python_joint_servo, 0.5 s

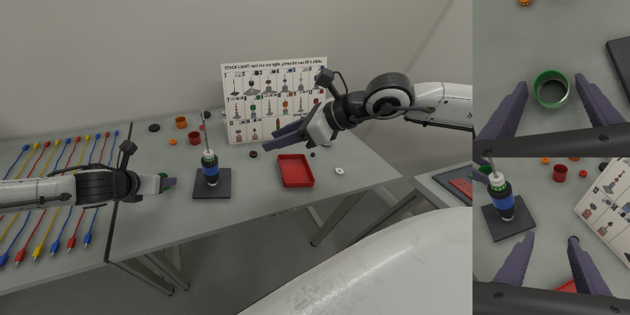R joints 49 97 -51 132 -93 40 -173, 450 -292 167, 60 38 -70, 53 -85 0, 50. L joints 100 24 -127 102 44 -36 80, 568 34 26, 56 -32 -77, -50 -87 0, 72. Torso joints 326. Base. Head -25 46. Camera 143 -34 497, 63 -30 -72, -43 -90 0
right.servo_j([0.848, 1.689, -0.895, 2.298, -1.625, 0.700, -3.022])
right.gripper.move(0.050)
left.servo_j([1.745, 0.421, -2.209, 1.785, 0.760, -0.632, 1.399])
left.gripper.move(0.072)
torso.move(0.326)
base.move(0.000, 0.000, 0.000)
head.move(-0.442, 0.799)

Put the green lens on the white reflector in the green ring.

right.servo_j([0.848, 1.688, -0.895, 2.298, -1.626, 0.700, -3.021])
left.gripper.move(0.063)
